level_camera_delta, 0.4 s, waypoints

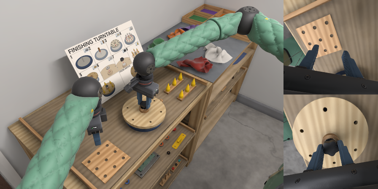R 10 662 676, 0 100 0, -82 0 57, 33. L -162 628 481, -1 100 -1, -28 0 96, 55. Camera 761, 0 67 74, 100 0 0

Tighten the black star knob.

R500500500500600500467 L500499500500500499500
